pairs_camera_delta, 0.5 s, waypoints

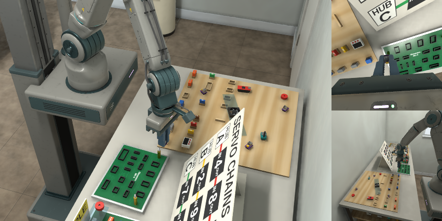R -6 88 1226, 0 74 67, -55 56 -62, 11. Base. Camera 1835, 0 -74 -67

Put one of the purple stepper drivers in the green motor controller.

position x=-23 y=+49 z=+5 rotation rx=+0.3 ry=-9.6 rz=-8.4 grip=-11 | base forward=+0 left=+0 turn_left=+0.0
